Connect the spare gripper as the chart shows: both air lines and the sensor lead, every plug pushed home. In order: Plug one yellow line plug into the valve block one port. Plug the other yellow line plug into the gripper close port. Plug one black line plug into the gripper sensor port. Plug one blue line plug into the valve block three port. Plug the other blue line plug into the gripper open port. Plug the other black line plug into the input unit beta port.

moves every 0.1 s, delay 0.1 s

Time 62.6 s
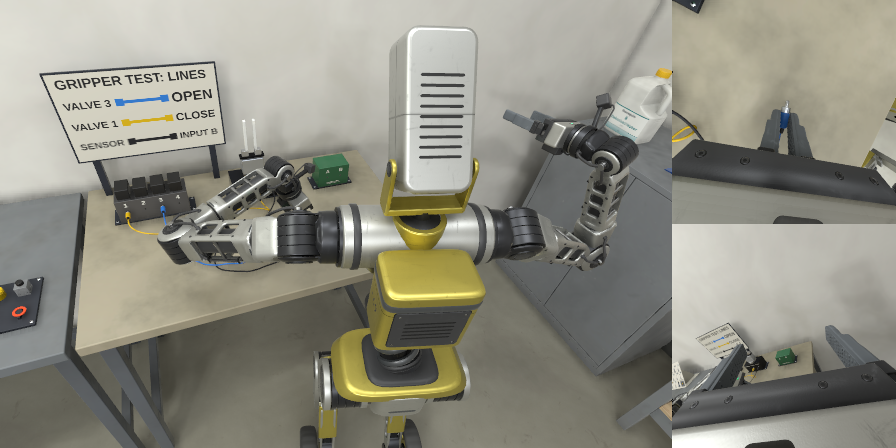C542 R614600462445507583582523553110e666665420 L490698471530592524562500422011e426660406

L458499513500465501500
L457499512500464501500
L457499511500464500500
L457499511500465500500
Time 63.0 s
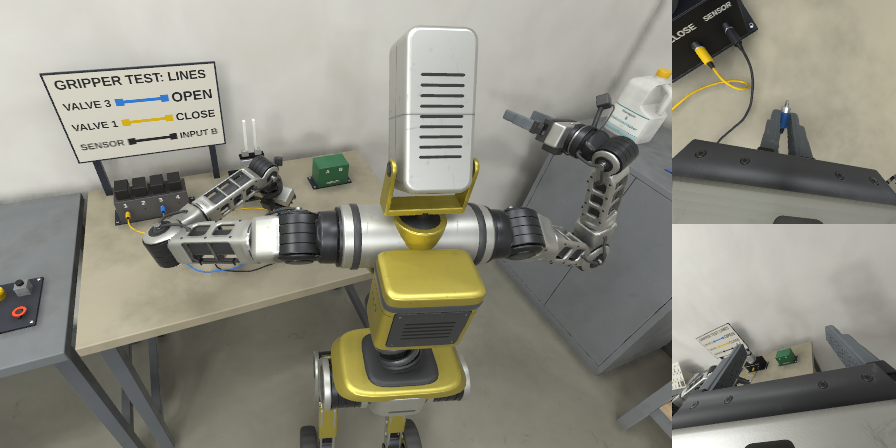C542 R614600463445507583582523553110e666665420 L471697477513592536594500465011e422655399

L457499511500465501500
L461501511500468501500
L466503511500472500500
L474507512500481500500
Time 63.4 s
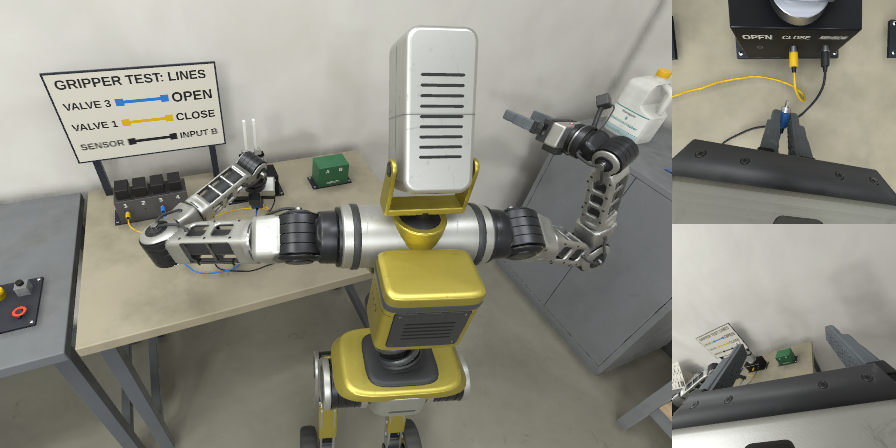C542 R614600462445507583582523552110e666665420 L453697482494592538599500517011e422654399

L484509512500490501500
L492509510500495501500
L496508507
hold
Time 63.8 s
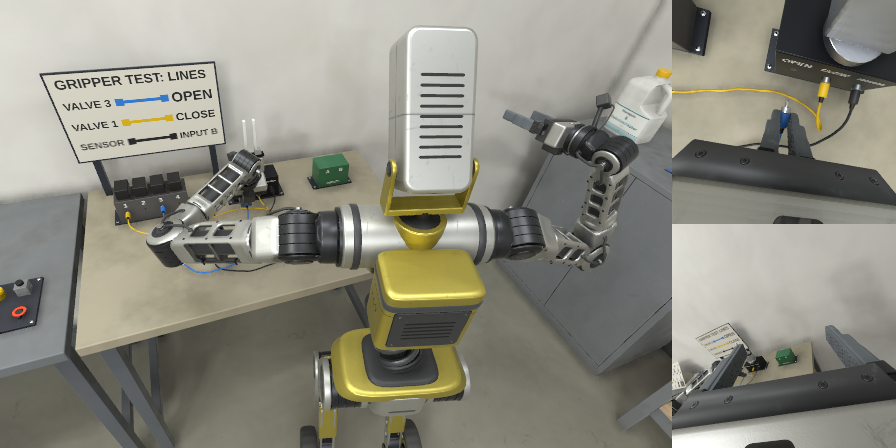C542 R614600463445507583582523552110e666665420 L445700487486592535593500536011e423658402

L500501501
hold
hold
L499500503
L498500506
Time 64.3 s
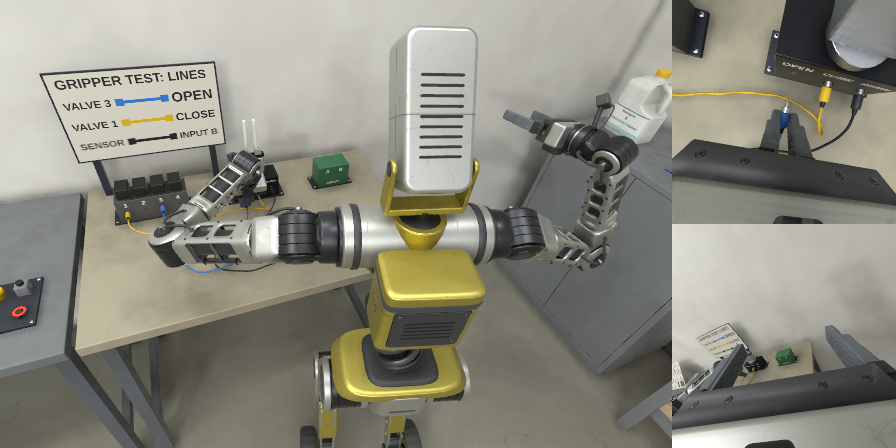C542 R614600462445507583582523552110e666665420 L444702488486592536593501537011e424658403

L496500511
L494500515
L494500515
L495500514501500500500
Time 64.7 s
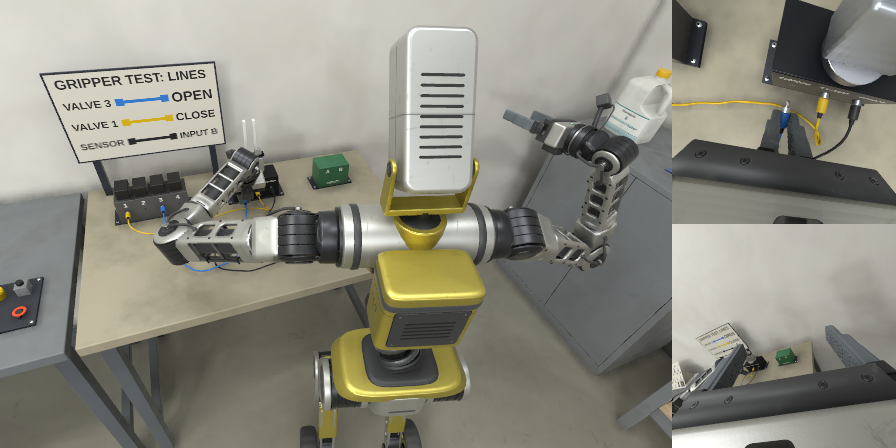C542 R614600462445507583582523552110e666665420 L443702492486592536593500536011e425660406

L496500511
L496499509
L497499508
L496500509
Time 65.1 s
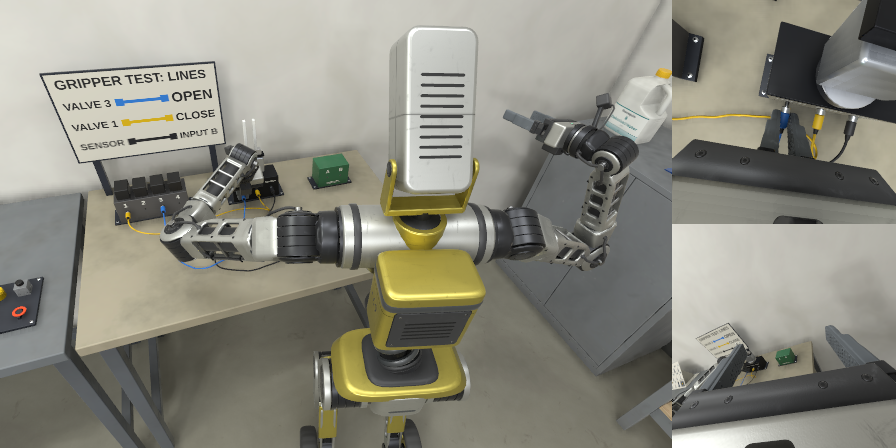C542 R614600462445507583582523552110e666665420 L441702497486592536593500536011e427661410

L496500510
L496500510
L497500507
hold
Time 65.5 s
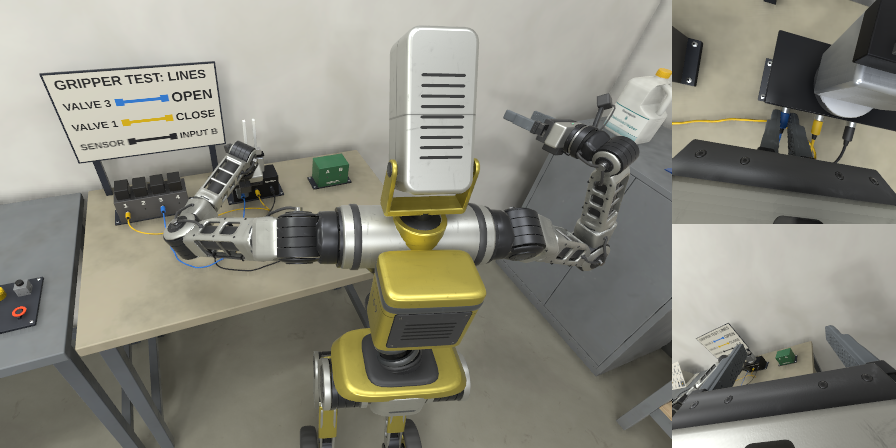C542 R614600462445507583582523553110e666665420 L440702499486593535593500536011e428662412

hold
L498500505
L498500503
L499500502
L500500500
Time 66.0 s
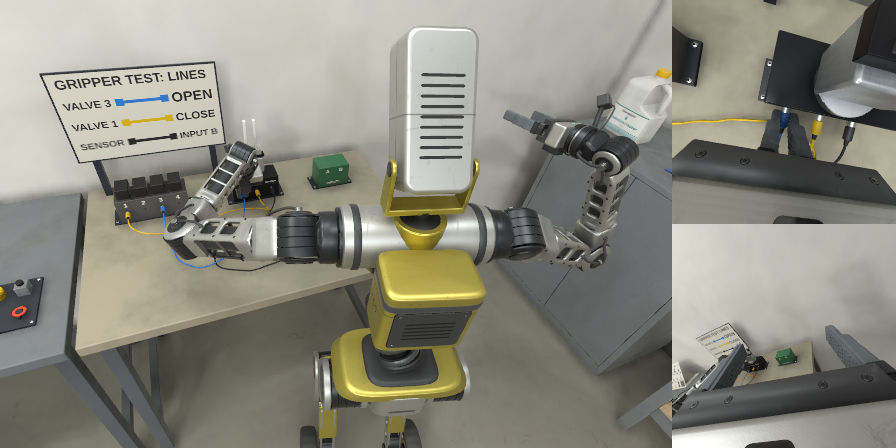C542 R614600462445507583582523552110e666665420 L440702499486593535593500536011e428662411

L500500499
hold
hold
L501499499500500500518
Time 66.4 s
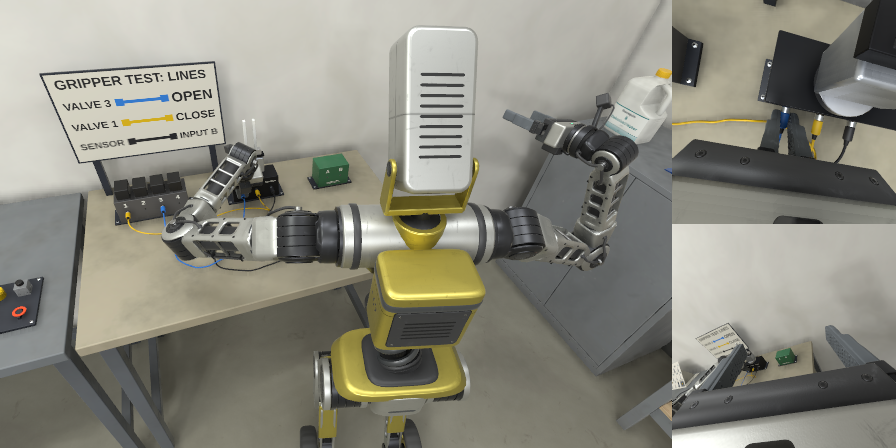C542 R614600463445507583582523552110e666665420 L440702499486592536593500536011e428662411

hold
L500500499
hold
L500497499
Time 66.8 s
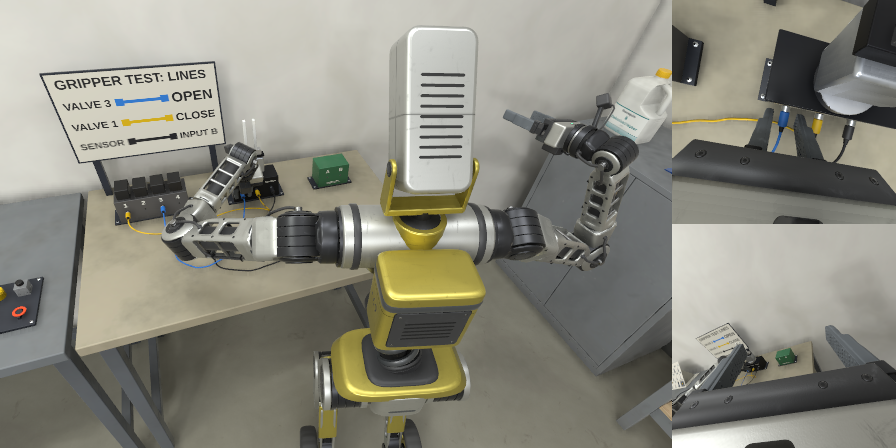C542 R614600462445507583582523552110e666665420 L440702499486592536593500536029e427661410

L501492497
L503484493500501500500
L506477488500503500500
L511478480500510500500
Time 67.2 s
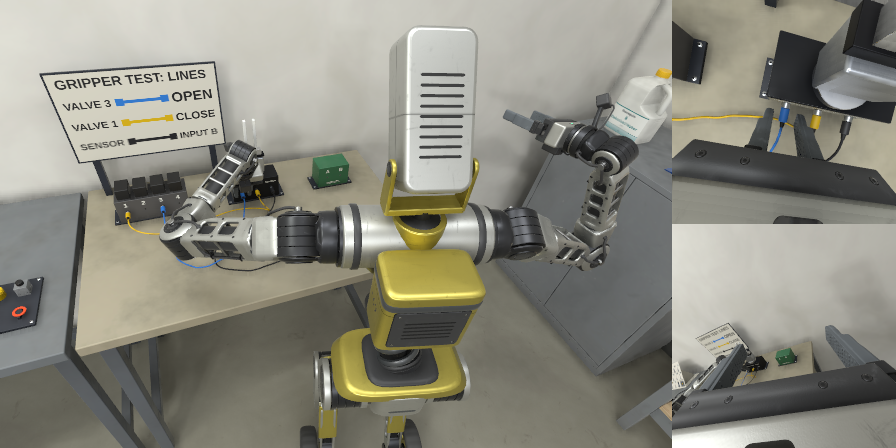C542 R614600463445507583582523552110e666665420 L441698497486592536593500536029e426660409

L518486470500519500500
L523494462500527500500
L527499458501533500500
L529502455501536499500
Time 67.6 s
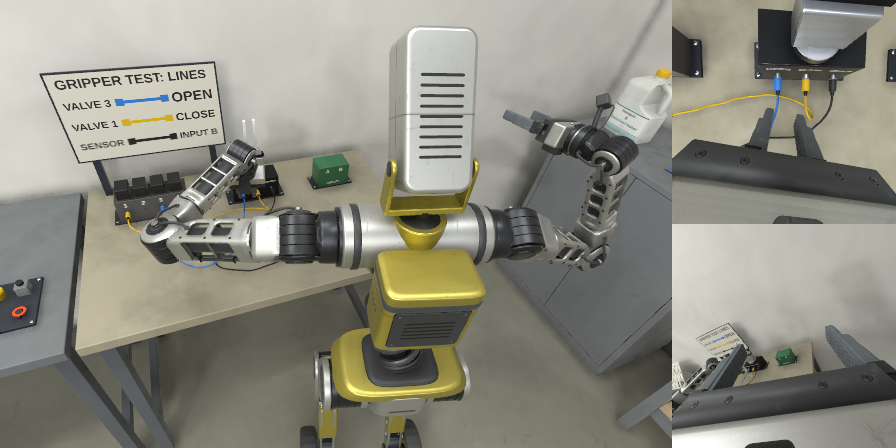C542 R614600463445507583582523553110e666665420 L448691484496592539599500510029e421652398

L530503453500536499500
L530502453501536499500
L530502453501537499500
L529503453501536499500
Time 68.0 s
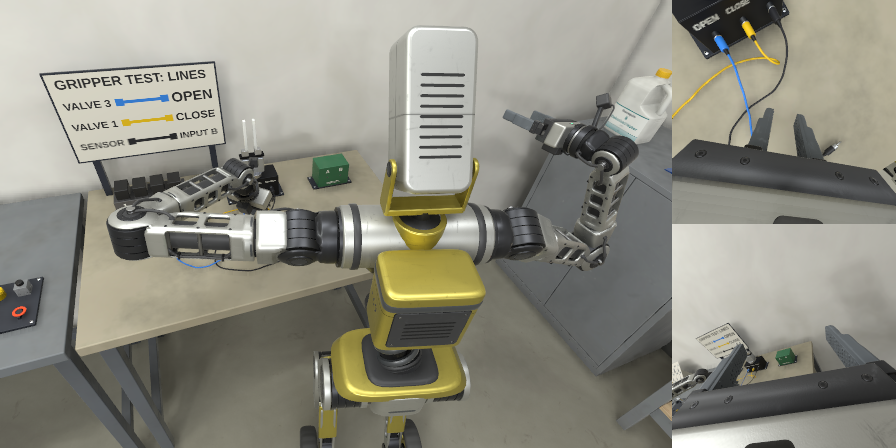C542 R614600462445507583582523553110e666665420 L461692464517591537590501457029e418628382

L528503453500536498500
L525506460500531498500
L521512472500523499500
L516515485500514499500
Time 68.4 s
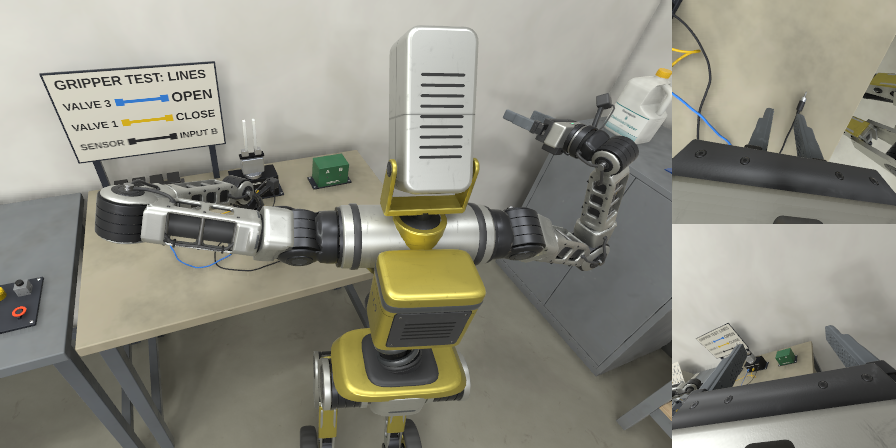C542 R614600462445507583582523552110e666665420 L473694444535591524557500418029e421613375

L510515495
L505511500500501500500
L502505501
hold
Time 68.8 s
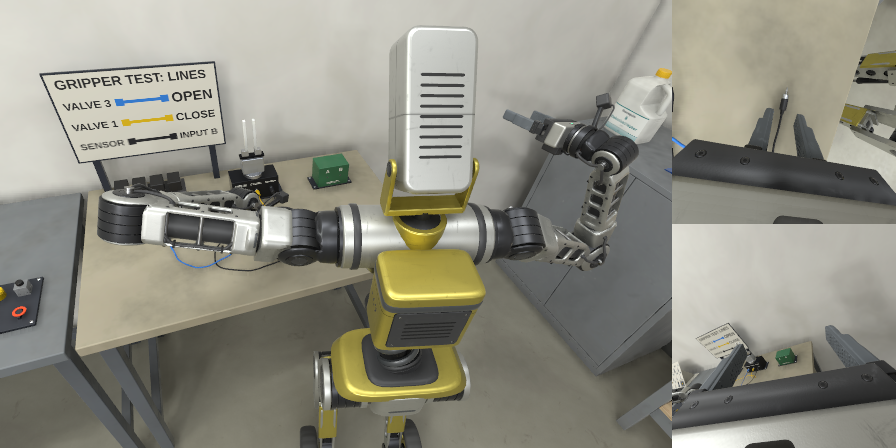C542 R614600462445507583582523552110e666665420 L478700441538590520547500411029e420617377

hold
L501504501
L503508502
L506514503500501500500
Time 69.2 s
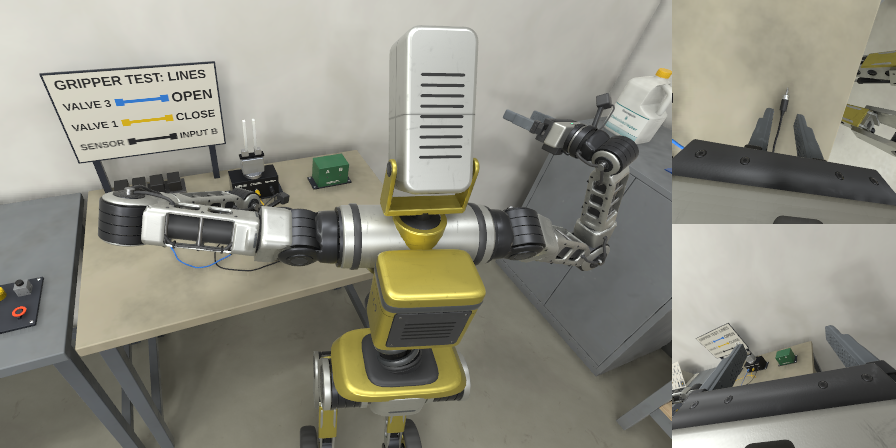C542 R614600462445507583582523552110e666665420 L478700441538590520547500412029e419618378

L508519504
L507519504500501500500
L506515503
L505511502
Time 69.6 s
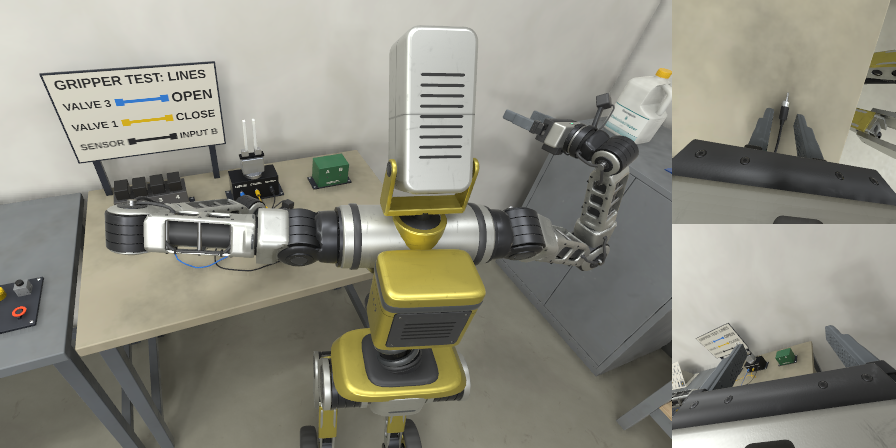C542 R614600463445507583582523552110e666665420 L481708442538590519545500411029e418628381

L503507502
L501503501
hold
hold
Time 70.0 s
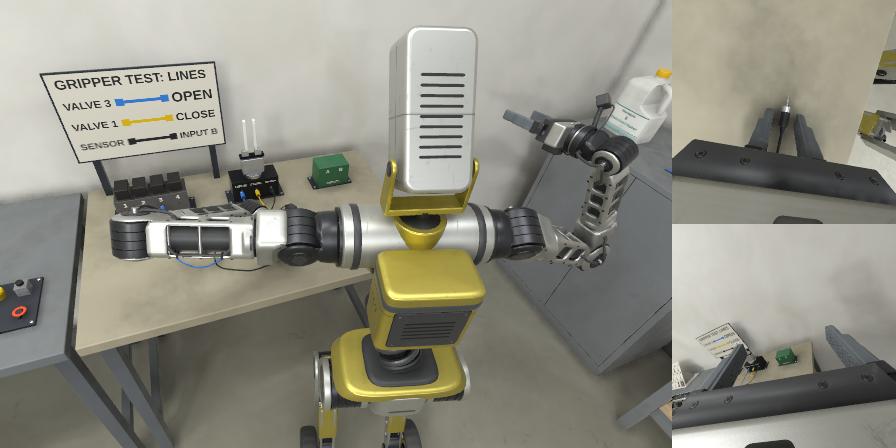C542 R614600462445507583582523552110e666665420 L482711443538590519545500411029e417633383

L500500499500500500470
hold
L500500500
hold
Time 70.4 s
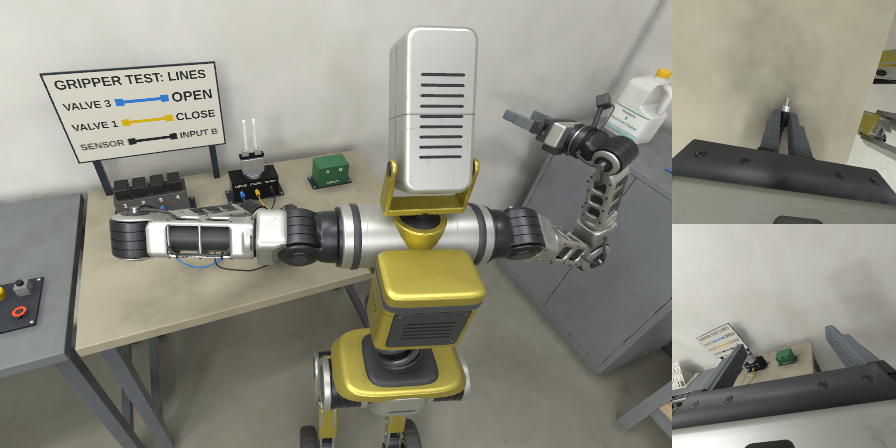C542 R614600462445507583582523552110e666665420 L482711443538590519545500411011e417633383

hold
hold
L501496502
L502490503
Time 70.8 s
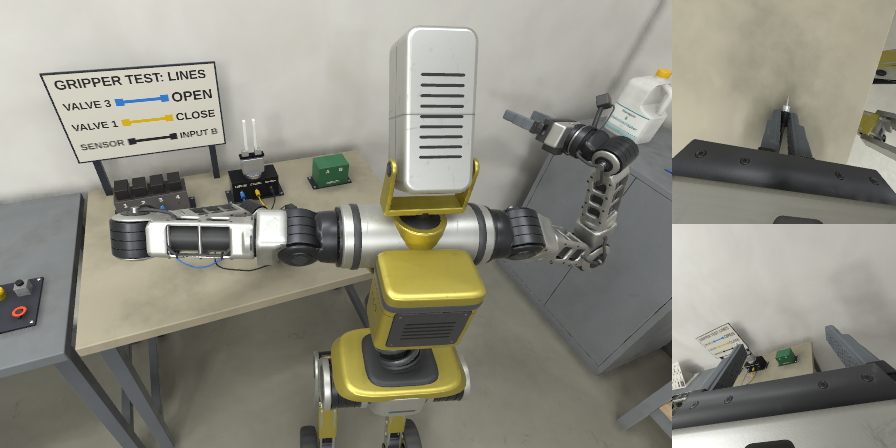C542 R614600462445507583582523552110e666665420 L482711443538590519545500411011e417633383

L505481507
L507475512500498500500
L511477519499493500500
L516482527499487499500
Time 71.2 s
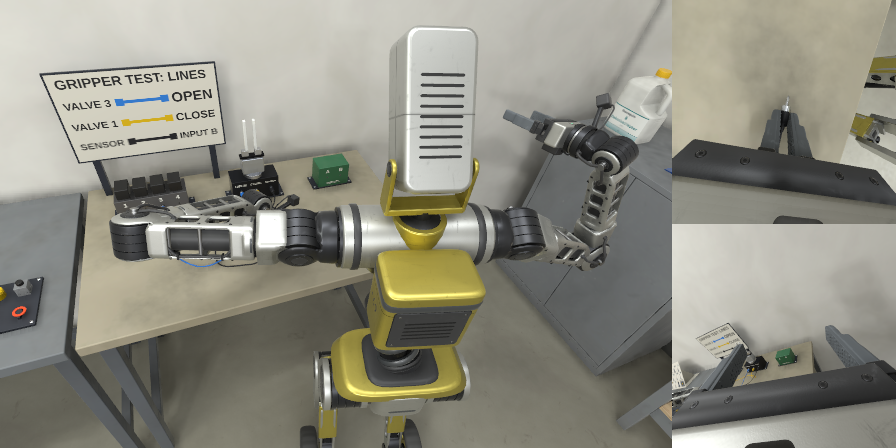C542 R614600462445507583582523552110e666665420 L484705445538590519546500411011e417634383

L522489536499480499500e510555535
L526494543498475498500
L528497547498472498500
L528499547498470498500
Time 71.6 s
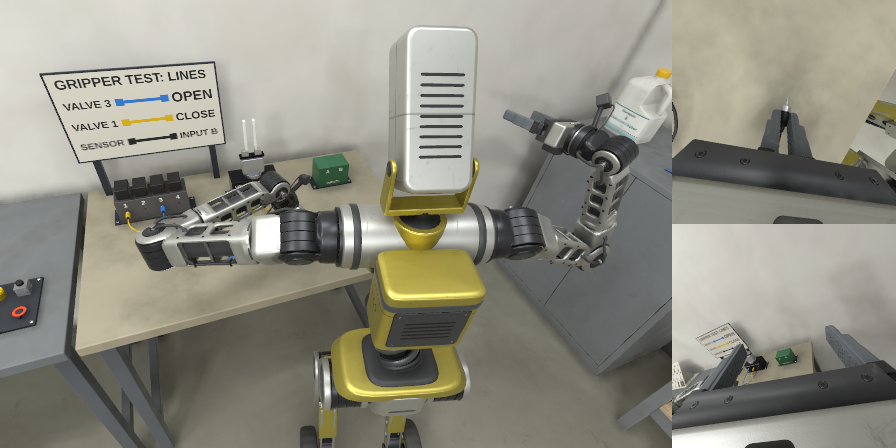C542 R614600462445507583582523552110e666665420 L492698459534590526565497424011e422656398

L529498547499470498500
L529498547500470498500
L528499547500470497500
L528499547500470497500
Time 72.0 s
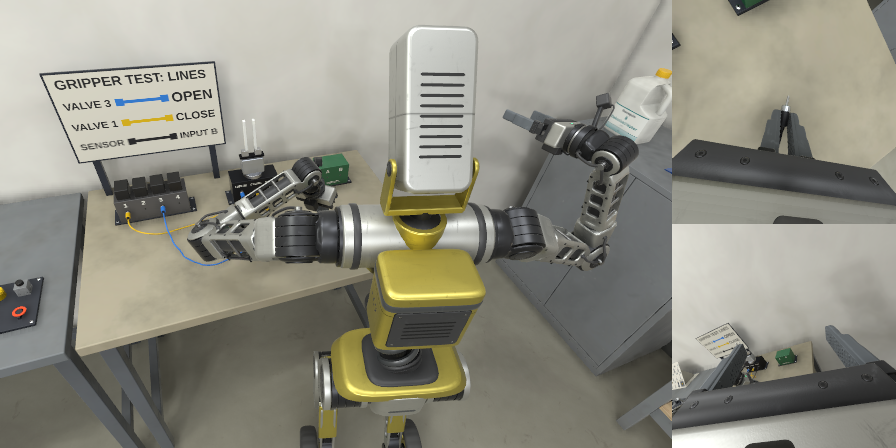C542 R614600462445507583582523552110e666665420 L506697482521590537594493465011e440673422

L528499547500470497500
L528500546500470497500e546496537
L525502543501473498500e536483534
L519503539501477498500e530480528
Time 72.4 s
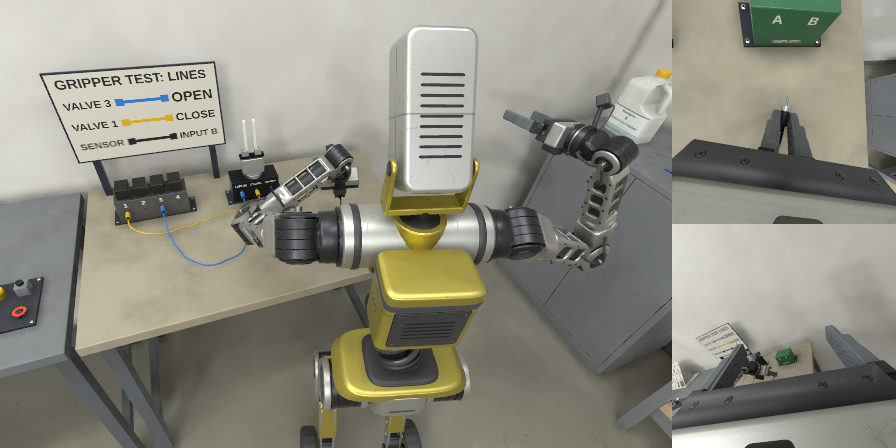C542 R614600463445507583582523552110e666665420 L519697502506590543599488511011e462675440

L510507531501484498500e523488517
L503511523501491499500
L499511515
L498509509
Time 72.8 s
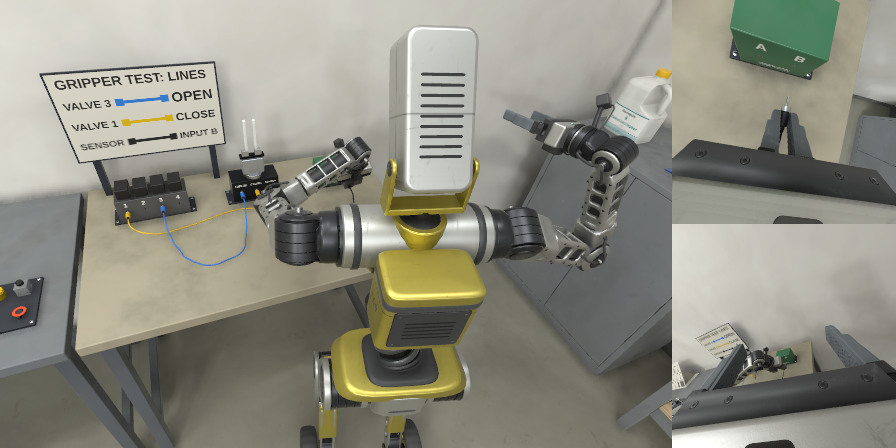C542 R614600463445507583582523552110e666665420 L525698515497590544593486534011e473669448

L498505504
hold
hold
hold
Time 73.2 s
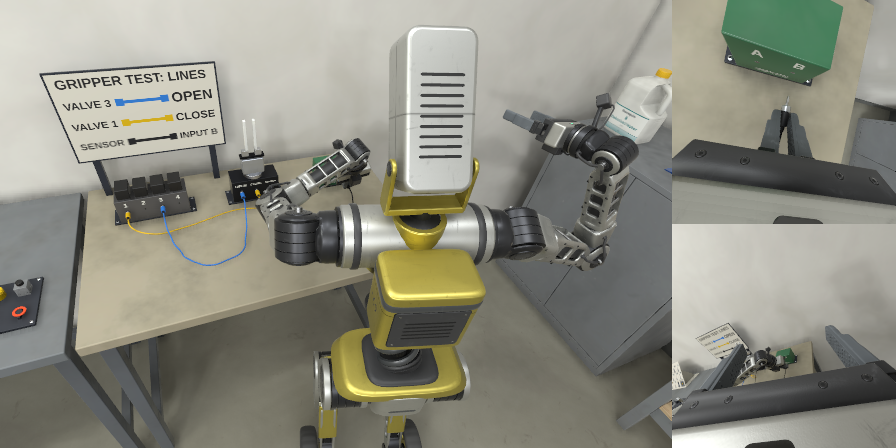C542 R614600462445507583582523552110e666665420 L524701519497589545592486535011e473669448

L498500503
L497500507
L495500512
L494500515
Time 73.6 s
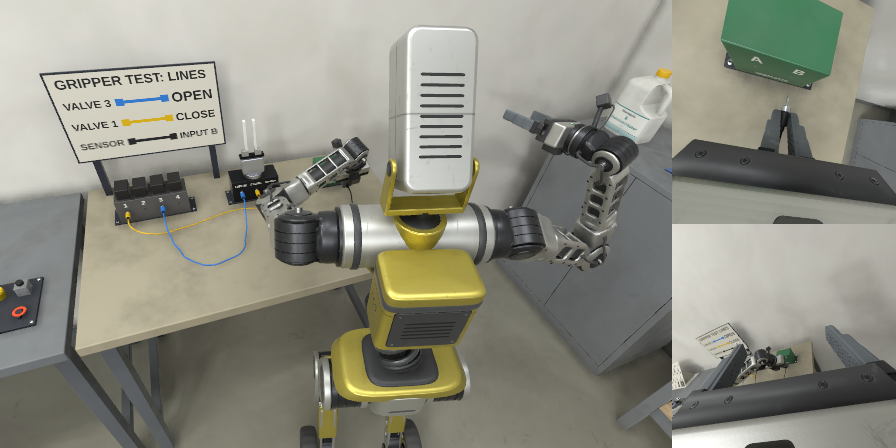C542 R614600462445507583582523552110e666665420 L524701520497589544592486535011e473668449

L495500515
L495500512
L496500510
L496500508
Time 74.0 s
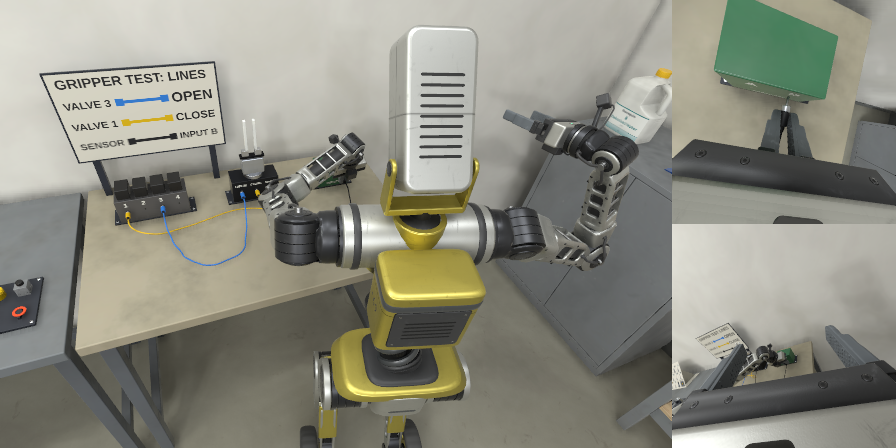C542 R614600462445507583582523552110e666665420 L521701527497590544592486535011e475666450

L496500509
L496500510
L496500510501499500500
L495500511
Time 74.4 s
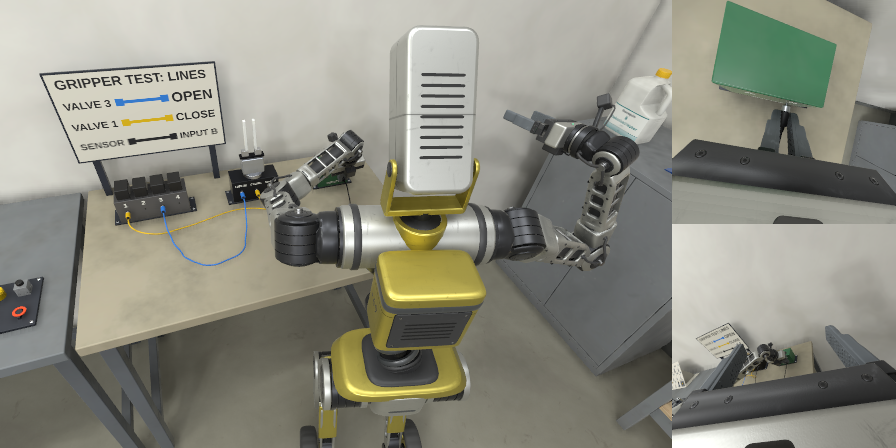C542 R614600462445507583582523553110e666665420 L521701529497590543592486536011e476665451

hold
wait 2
L497500506
L498500504
L499500502
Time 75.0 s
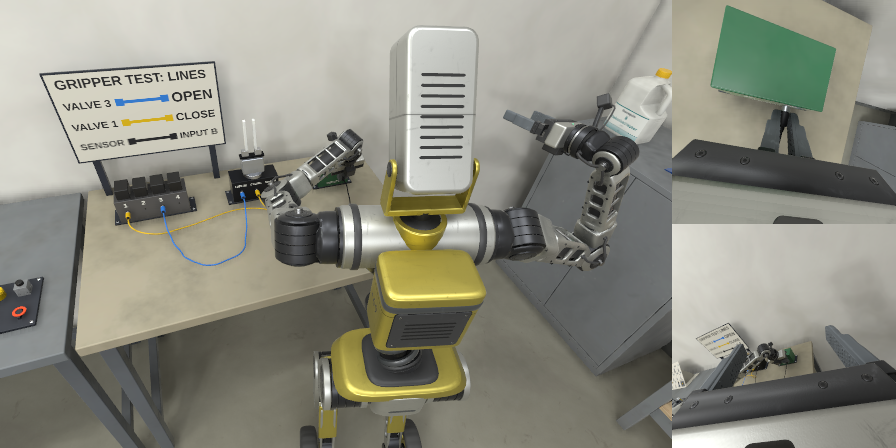C542 R614600462445507583582523553110e666665420 L520701530497590543592486536011e476665452

L499500500
L500500499
hold
hold
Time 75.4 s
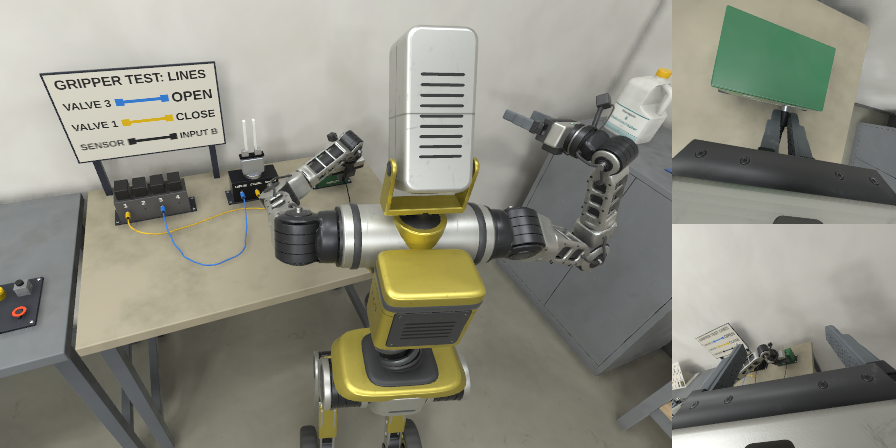C542 R614600463445507583582523552110e666665420 L520701530497589545592486536011e476665451

L500500499500500500519
hold
hold
hold
L501497499
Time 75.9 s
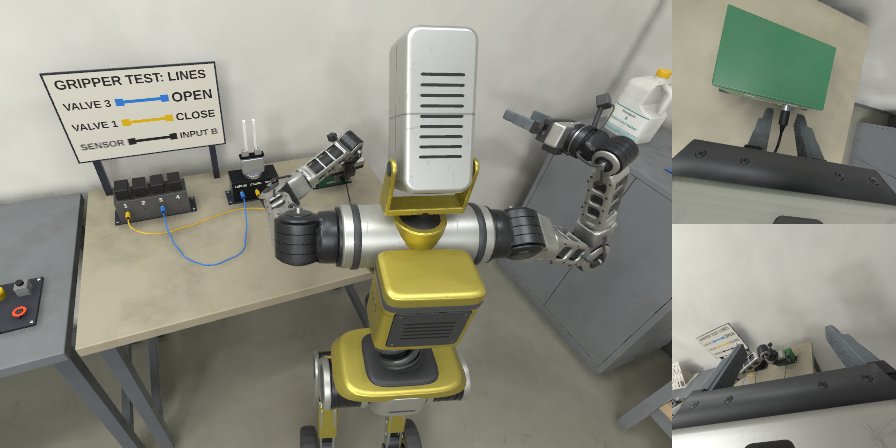C542 R614600462445507583582523552110e666665420 L520701529497589545592485536030e475665451

L501493497
L502485493
L503476489
L503470482499500500511
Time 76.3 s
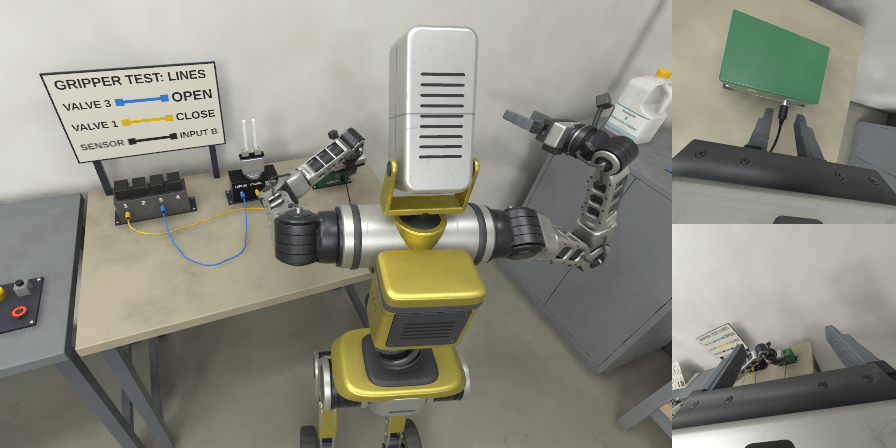C542 R614600463445507583582523552110e666665420 L521697527497589545592485536030e475664451

L503468473497500501500e488485503
L502467464496500502521e483477504
L501466458496500502500e480473503
L500469458495501502514e480470502
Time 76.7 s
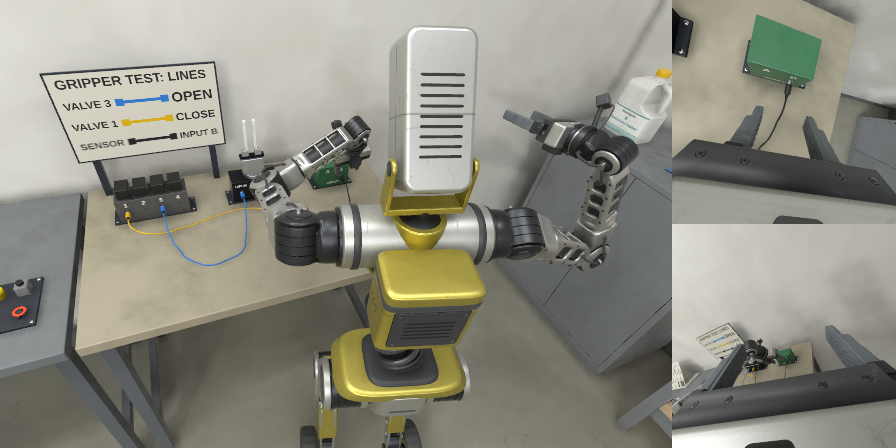C542 R614600463445507583582523553110e666665420 L522682514495591542592488536056e469658453

L500474462495501502500e484469502
L500480471496500501500e491474502
L500487481497500501500e494482501
L500494490e496490500
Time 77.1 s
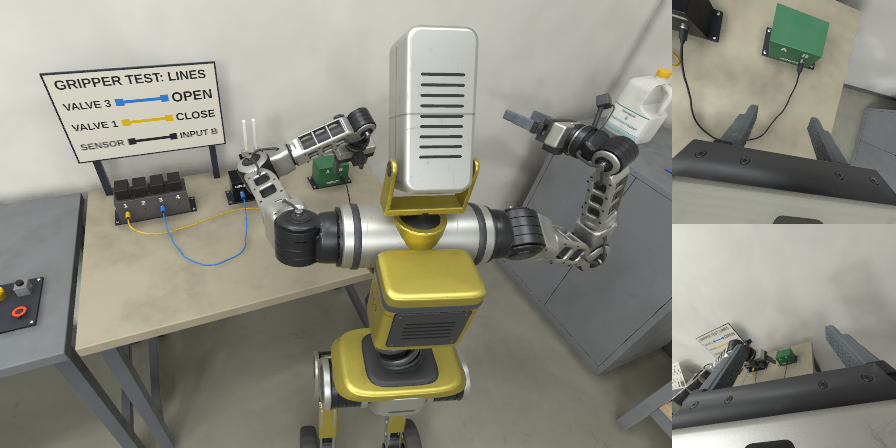C542 R614600462445507583582523553110e666665420 L522671499494593537593492536070e463646453

L500498496
hold
hold
hold
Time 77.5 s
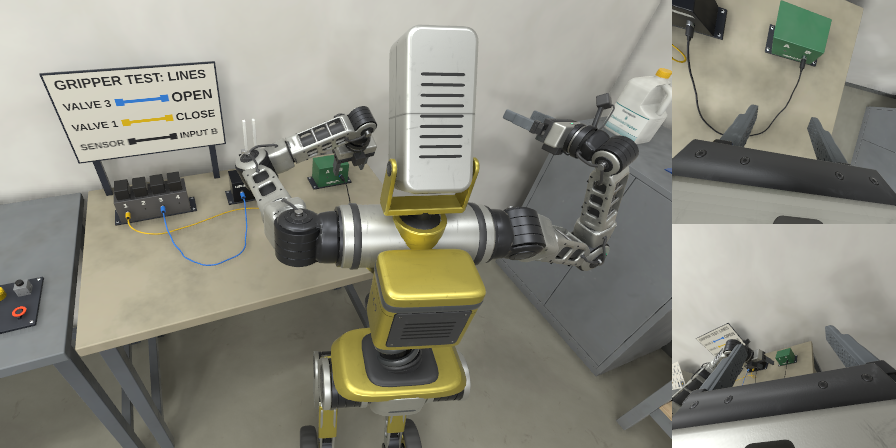C542 R614600462445507583582523552110e665665420 L522670497493593536593493536070e462643453

hold
hold
hold
hold
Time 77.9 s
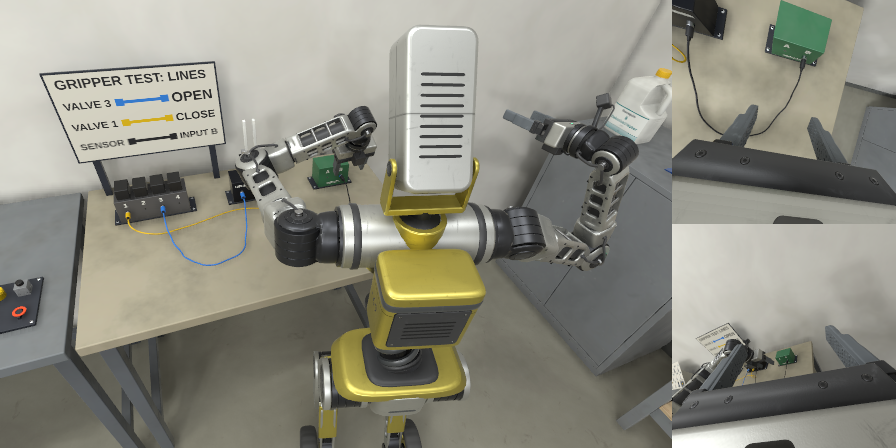C542 R614600462445507583582523552110e665665420 L522670497493593536593493536070e462643453

hold
hold
hold
hold
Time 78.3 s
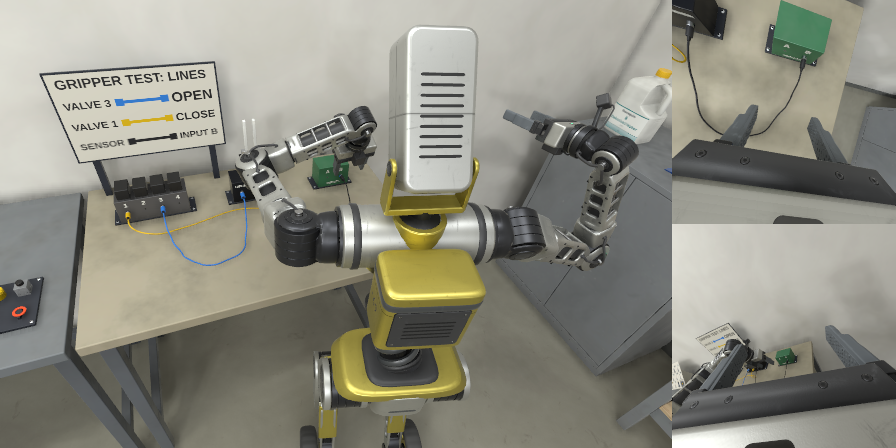C542 R614600462445507583582523552110e665665420 L522670497493593536593493536070e462643453

done
